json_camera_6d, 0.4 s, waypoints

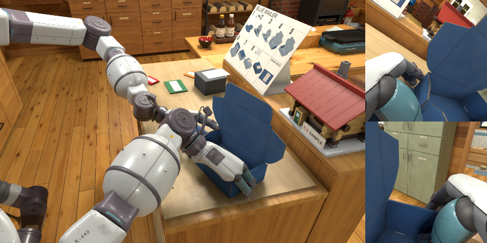R 170 178 745, 50 64 58, 53 31 -79, 21, tips 22 36 153, 29 77 154, 6 76 155. L 71 65 902, 50 75 -43, -85 31 -43, 119, tips 22 19 149, 30 -133 152, 6 -135 152. Base. Camera 1388, -1 -82 -57
{"right": {"position": [0.170, 0.178, 0.745], "rotation": [0.688, -0.702, 0.183, 0.526, 0.308, -0.793], "gripper": 0.021, "thumb": [0.022, 0.036, 0.153], "index": [0.029, 0.077, 0.154], "middle": [0.006, 0.076, 0.155]}, "left": {"position": [0.071, 0.065, 0.902], "rotation": [0.190, -0.583, -0.790, -0.847, 0.309, -0.432], "gripper": 0.119, "thumb": [0.022, 0.019, 0.149], "index": [0.030, -0.133, 0.152], "middle": [0.006, -0.135, 0.152]}, "base": [0.000, 0.000, 0.000]}

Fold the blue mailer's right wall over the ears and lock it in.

{"right": {"position": [0.173, 0.177, 0.746], "rotation": [0.707, -0.701, 0.093, 0.530, 0.438, -0.726], "gripper": 0.016, "thumb": [0.022, 0.039, 0.152], "index": [0.029, 0.074, 0.154], "middle": [0.006, 0.073, 0.154]}, "left": {"position": [0.072, 0.066, 0.902], "rotation": [0.192, -0.583, -0.790, -0.846, 0.310, -0.434], "gripper": 0.119, "thumb": [0.021, 0.017, 0.149], "index": [0.030, -0.131, 0.152], "middle": [0.006, -0.135, 0.152]}, "base": [0.000, 0.000, 0.000]}
